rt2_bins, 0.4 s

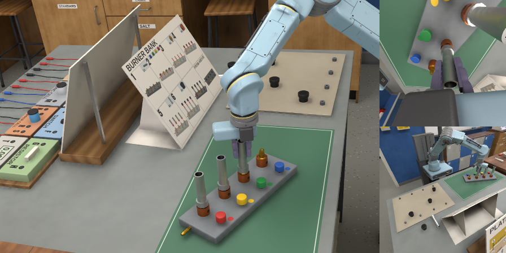R 527 266 112, 0 0 -100, 94 33 0, 20. Base. Camera 262 1320 860, 31 -80 -52, -95 -30 -11

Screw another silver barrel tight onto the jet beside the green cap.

0 128 130 128 128 128 67 218 128 128 128
